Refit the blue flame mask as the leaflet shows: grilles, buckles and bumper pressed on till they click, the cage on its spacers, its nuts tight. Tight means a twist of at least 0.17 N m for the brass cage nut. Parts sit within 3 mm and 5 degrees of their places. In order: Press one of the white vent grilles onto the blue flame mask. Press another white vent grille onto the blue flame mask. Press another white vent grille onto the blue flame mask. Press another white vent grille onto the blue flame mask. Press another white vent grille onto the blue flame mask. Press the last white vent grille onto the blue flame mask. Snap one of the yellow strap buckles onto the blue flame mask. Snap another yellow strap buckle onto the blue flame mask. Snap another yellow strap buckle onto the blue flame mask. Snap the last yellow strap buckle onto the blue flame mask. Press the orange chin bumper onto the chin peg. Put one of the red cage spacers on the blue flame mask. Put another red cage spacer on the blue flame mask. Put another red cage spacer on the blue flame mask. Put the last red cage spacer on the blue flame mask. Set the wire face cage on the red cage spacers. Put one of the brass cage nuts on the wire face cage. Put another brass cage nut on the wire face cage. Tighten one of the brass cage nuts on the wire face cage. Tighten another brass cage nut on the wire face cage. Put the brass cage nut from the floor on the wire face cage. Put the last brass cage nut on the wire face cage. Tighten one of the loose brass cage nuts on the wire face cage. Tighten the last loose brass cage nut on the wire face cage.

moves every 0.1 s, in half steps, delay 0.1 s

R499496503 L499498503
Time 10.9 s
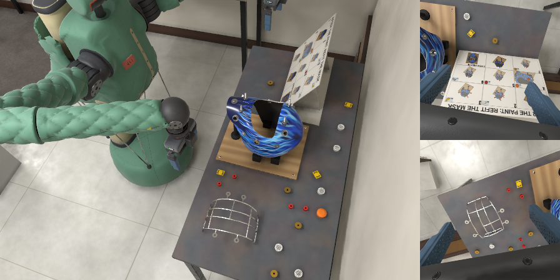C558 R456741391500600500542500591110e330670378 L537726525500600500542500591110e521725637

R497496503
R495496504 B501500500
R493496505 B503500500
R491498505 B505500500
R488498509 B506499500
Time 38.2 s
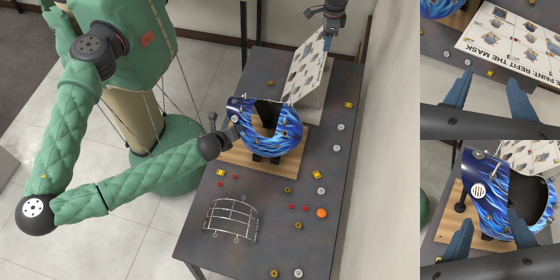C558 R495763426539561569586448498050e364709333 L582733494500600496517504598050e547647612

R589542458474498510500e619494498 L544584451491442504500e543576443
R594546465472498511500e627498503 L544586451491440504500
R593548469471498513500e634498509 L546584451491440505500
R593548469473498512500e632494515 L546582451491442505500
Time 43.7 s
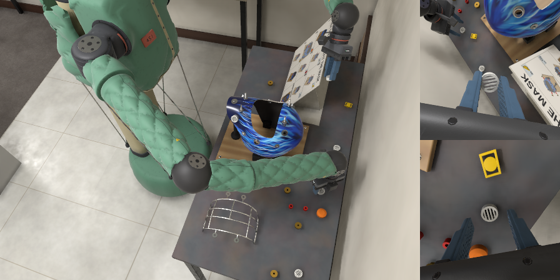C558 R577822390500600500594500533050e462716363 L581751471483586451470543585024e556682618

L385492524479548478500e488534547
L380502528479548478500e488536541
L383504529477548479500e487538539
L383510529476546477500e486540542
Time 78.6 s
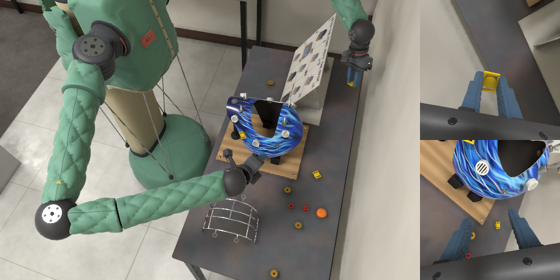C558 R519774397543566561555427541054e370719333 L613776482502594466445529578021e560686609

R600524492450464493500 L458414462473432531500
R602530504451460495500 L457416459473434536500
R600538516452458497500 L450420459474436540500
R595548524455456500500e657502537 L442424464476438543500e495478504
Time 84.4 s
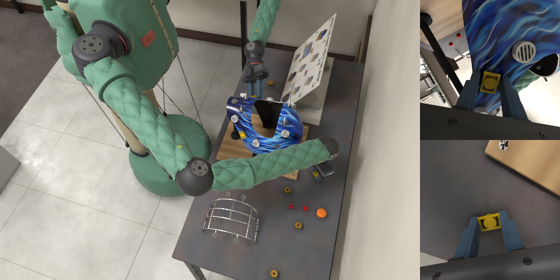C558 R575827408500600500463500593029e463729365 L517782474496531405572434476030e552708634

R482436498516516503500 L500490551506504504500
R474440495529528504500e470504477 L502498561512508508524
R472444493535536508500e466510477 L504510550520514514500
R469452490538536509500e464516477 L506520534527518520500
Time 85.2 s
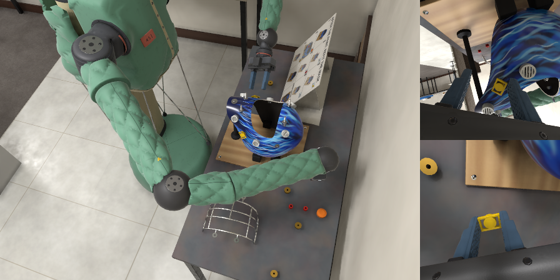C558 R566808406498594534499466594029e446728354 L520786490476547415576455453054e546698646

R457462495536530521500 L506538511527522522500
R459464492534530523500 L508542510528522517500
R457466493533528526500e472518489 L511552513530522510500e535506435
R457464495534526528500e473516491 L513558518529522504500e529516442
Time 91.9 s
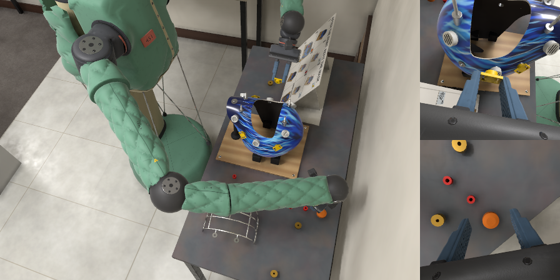C558 R570810371498599516572490568058e446726353 L542766481476575439410507544029e550700639

R517548483473496497500 L575564489474552442500
R509542490484498497500 L559560480480538454500
R500532496 L540554474489524470500
R497514499 L514536474496512482500e517520461
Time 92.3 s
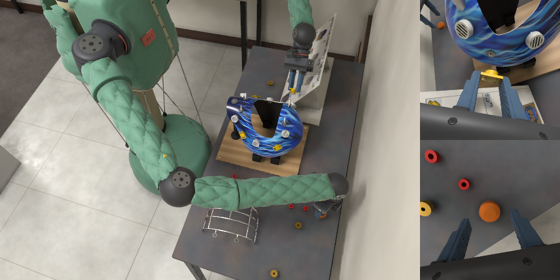C558 R573820368500600500571500571058e451727357 L557780478482572433439546565029e550711638

L495518476
R496496501 L491504486499500498500
L494498496
R498498501
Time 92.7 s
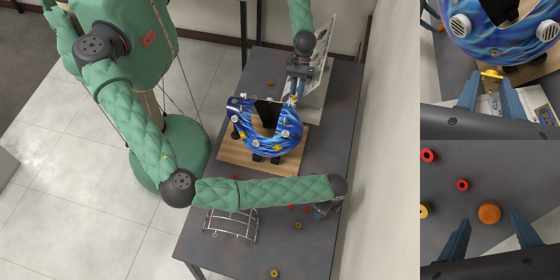C558 R574821368500600500571500571058e451728357 L557784474484572432444550566029e552713634

hold
hold
hold
hold
R496496500 L497496497
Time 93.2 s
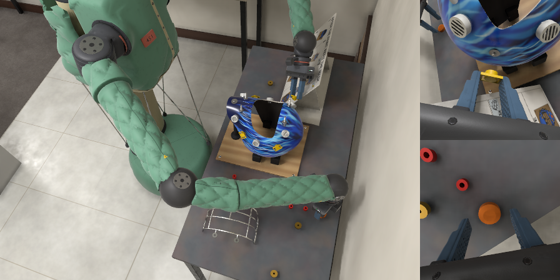C558 R574821368500600500571500571058e451728357 L557784474484572432444550566029e552714633

hold
hold
hold
L485502489
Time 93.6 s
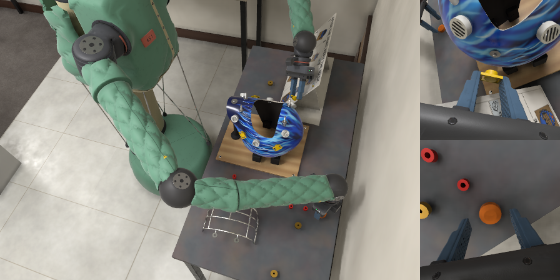C558 R573821368500600500571500571058e451728357 L557784474484572432444550566029e552714633

L472506476
R497498499 L473506474
L479504478
L484504485
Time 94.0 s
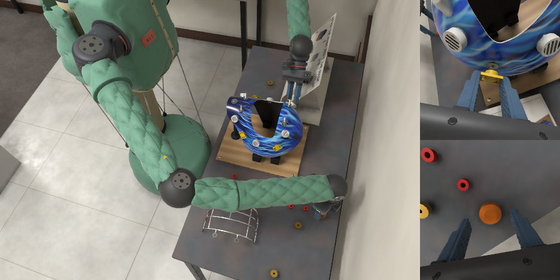C558 R573821368500600500571500571058e451728357 L553786469484572432444550566029e554714629

R498496501 L484502487
L488500492
hold
hold
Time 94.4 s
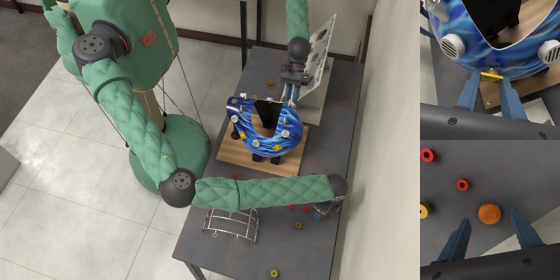C558 R574821368500600500571500571058e451728357 L552786468484572432444550566029e554714627

hold
R497514499 L493498498
R500528500 L494496502
R501528502e524520523
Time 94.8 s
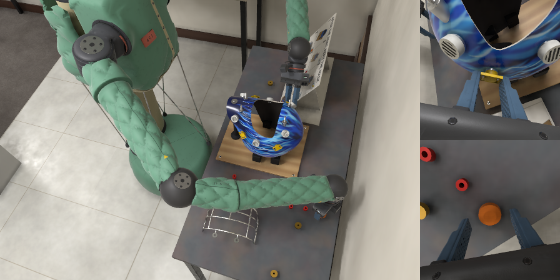C558 R574824368500600500571500571058e451729357 L552786468484572432444550566029e555715627

R501514502
R498502501
hold
hold
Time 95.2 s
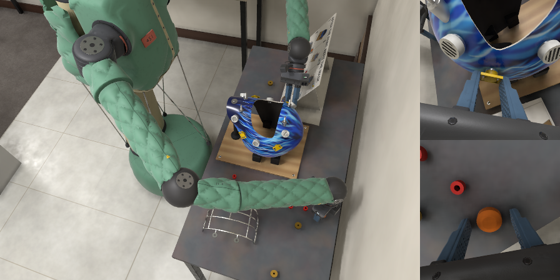C558 R574827368500600500571500571058e452731358 L552786468484572432444550566029e554715627

R498498501500500500460 L494496500500502500515
R498498501500500500460 L494496500500502500509
R498496501500500500460
R498496501500500500460
R498498501500500500490 L498498501
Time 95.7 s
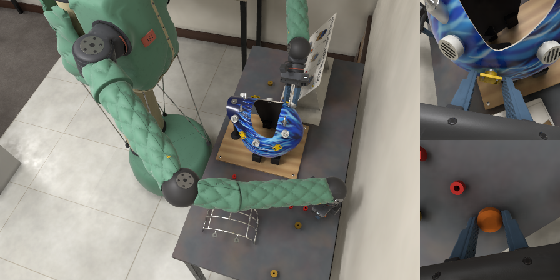C558 R574827368500600500571500571034e453731358 L551786468484572432444550566038e554715627

R498498501500500500490
R498492501500500500490 L501498502
R496470501 L509494512
R494442502500498500500 L515488529500500500510e494498513
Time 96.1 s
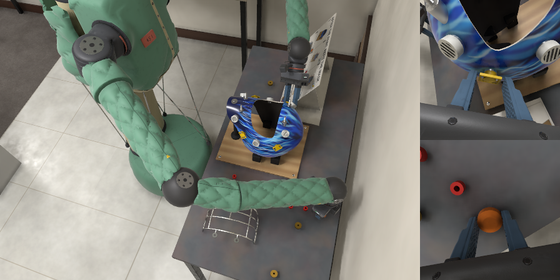C558 R574827368500600500571500571034e453731358 L551786468484572432444550566038e554715628

R488414509499494498500 L509480552504500500500
R478396517500488500500e488460485 L495478572509500501500
R466392523500480500500e482454481 L464482574521502505500
R456392531500472500500e477452479 L434488570531504508500
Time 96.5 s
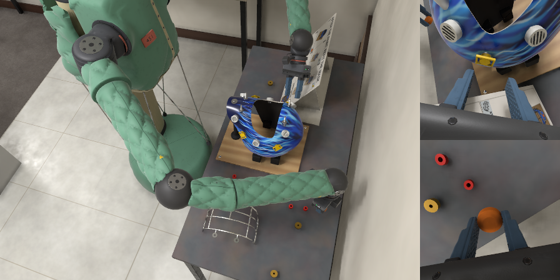C558 R572811370501600500567499574034e448723354 L554783478483574435444548568048e551712636

R448404537500470500500 L421492556536508510500
R441412542500470500500 L416494549537510514500
R436420546500470500500 L409496549537510514500e514474475
R430424552500468500500 L408500556536510510500e513476478
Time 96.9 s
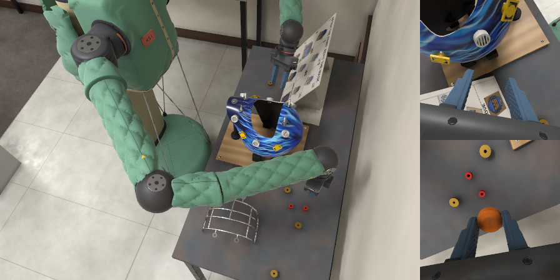C558 R561790378502600499550500587034e438712347 L538782492475586455445525579048e550705639

R426428560501468502500e484484491 L417514568534510504500e506484487
R428432565501470502500e474476488 L434534580532506499500e500492496
R431436571500470500500e479472491 L474552585528502489500
R435438572500468500500e482478492 L513562579525500480500
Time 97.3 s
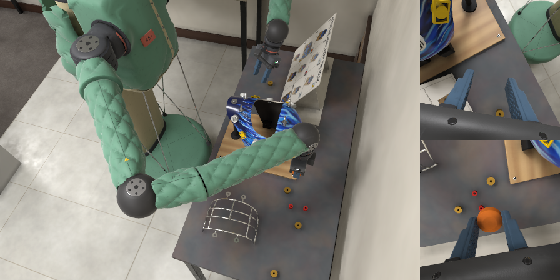C558 R546775390502600499529500596034e428705342 L522786506470593478448503586048e550701639

R434442574500468500500e490482497 L538572573522496474500
R435440578500468500500e496480500 L554574565521492471500
R435444582500470500500e501478502 L560578557517492470500
R435446582500470500500 L555576550512494474500
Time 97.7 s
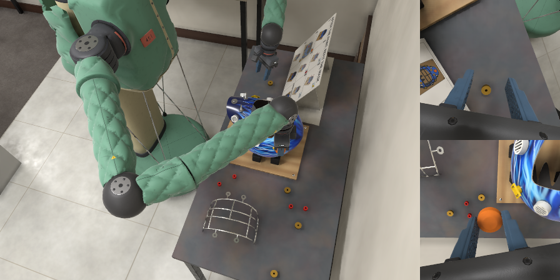C558 R532762406504600499506501600034e423699340 L529800522487599493446498584048e548703643

R436448586498468501500 L543572539509496484500
R437450588499468503500 L528564528505496492500e505524490
R437454588501470502500 L516546515502498495500e507516485
R437454588500468500500 L507532508
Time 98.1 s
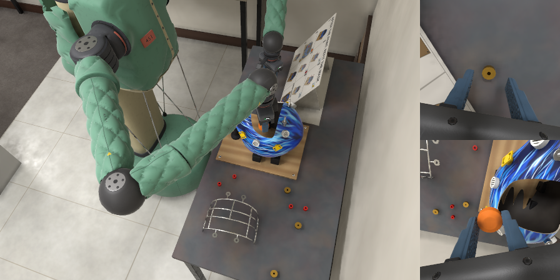C558 R519751424504600498483503599034e423694340 L538816530499600500443500582048e547708644

R437462588500470500500 L501514502
R436466592498470501500
R435480595498470501500
R439498594500474500500e552492523
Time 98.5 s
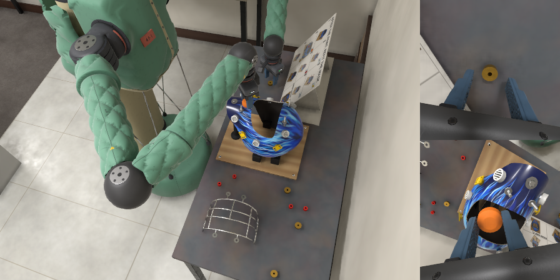C558 R506743443505600498462504592034e428689343 L539821531500600500443500582048e547709644

R454524571500482500500 L497498499
R472542545501490502500
R483544523
R492532507
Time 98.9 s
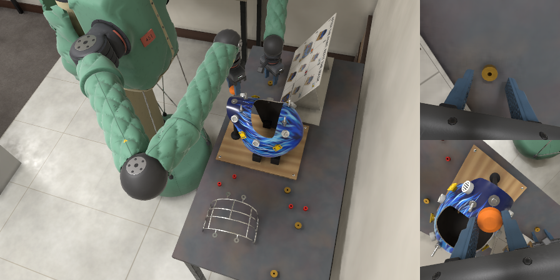C558 R497746458505600498449505586034e438690347 L539821531500600500443500582048e547710644

R496516500
hold
hold
hold
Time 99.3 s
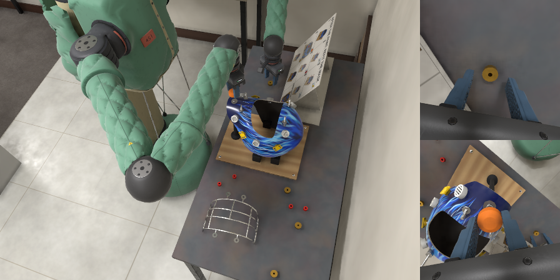C558 R496752459505600498448504586034e439693347 L539821531500600500443500582048e547709644

R499524498
R498548494
R498546494
R499530496
